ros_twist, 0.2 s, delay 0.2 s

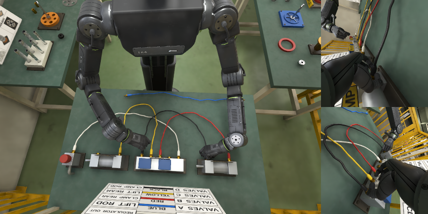R 434 -108 112, 26 -2 -97, 11 99 1, 10, tips 15 23 90, 14 56 91, 6 36 62, -8 34 55, -18 33 50. L 511 225 40, 56 -14 -82, 24 97 0, 6, tips 19 -26 88, 15 -53 92, 6 -37 53, -8 -36 47, -19 -35 42. Base. Camera 546 -10 950, -34 1 -94, 5 100 -1

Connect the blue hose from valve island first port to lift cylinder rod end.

right_twist: {linear: {x: -0.113, y: -0.034, z: 0.023}, angular: {x: 0.03, y: 0.03, z: -0.56}}
right_gripper: {position: 0.010}
right_thumb: {thumb_x: 0.000, thumb_y: 0.000, thumb_z: 0.000}
right_index: {index_x: 0.000, index_y: 0.000, index_z: 0.000}
right_middle: {middle_x: 0.000, middle_y: 0.000, middle_z: 0.000}
right_ring: {ring_x: 0.000, ring_y: 0.000, ring_z: 0.000}
right_little: {little_x: 0.000, little_y: 0.000, little_z: 0.000}
left_twist: {linear: {x: -0.119, y: 0.083, z: 0.085}, angular: {x: -0.12, y: 0.17, z: 0.56}}
left_gripper: {position: 0.011}
left_thumb: {thumb_x: 0.000, thumb_y: 0.000, thumb_z: 0.000}
left_index: {index_x: 0.000, index_y: 0.000, index_z: 0.000}
left_middle: {middle_x: 0.000, middle_y: 0.004, middle_z: 0.005}
left_ring: {ring_x: 0.000, ring_y: -0.001, ring_z: -0.005}
left_little: {little_x: 0.000, little_y: -0.004, little_z: -0.005}
cmd_vel: {linear: {x: 0.000, y: 0.000}, angular: {z: 0.00}}
